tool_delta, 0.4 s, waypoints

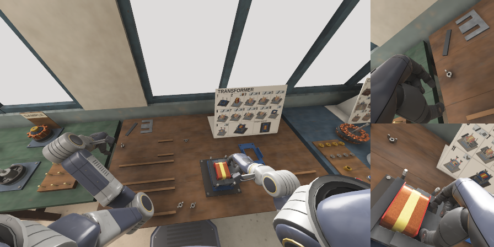R 213 576 216, -16 99 2, -8 -3 100, 24, tips 15 20 124, 15 74 126, 6 43 74, -10 41 66, -21 39 59. L -361 523 292, 0 100 -1, 26 0 -97, 17, tips 15 -24 124, 15 -69 125, 7 -43 74, -10 -40 66, -21 -39 59. Base. Camera 1455, 0 76 65, 100 0 0

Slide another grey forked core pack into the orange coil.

R478500494503504498501t500500500i500499500m500500500r500500500l500500500 L500500500500500500499t500500500i500500500m500500500r500499499l500500500
